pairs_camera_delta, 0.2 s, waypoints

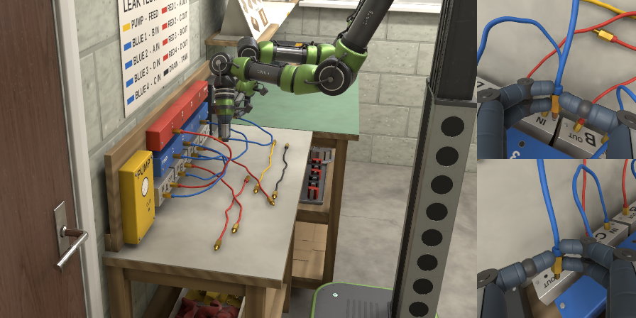R -7 -140 1894, -31 95 1, -43 -13 -89, 4, tips 0 -10 126, 12 11 131, -12 12 131. L -44 -60 1734, -2 79 61, 5 61 -79, 5, tips 0 11 126, 12 -10 130, -12 -12 130. Base. Camera 1614, 2 -92 -40

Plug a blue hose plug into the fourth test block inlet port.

R: position x=-34 y=+42 z=+4 rotation rx=-3.1 ry=-14.3 rz=-3.5 grip=-4 thumb thumb_x=+0 thumb_y=+9 thumb_z=-6 index index_x=+0 index_y=-9 index_z=-6 middle middle_x=+0 middle_y=-11 middle_z=-6 | L: position x=-28 y=-10 z=+16 rotation rx=+0.2 ry=+9.1 rz=+4.1 grip=-5 thumb thumb_x=+0 thumb_y=-9 thumb_z=-5 index index_x=+0 index_y=+9 index_z=-5 middle middle_x=+0 middle_y=+10 middle_z=-5 | base forward=+0 left=+0 turn_left=+0.0
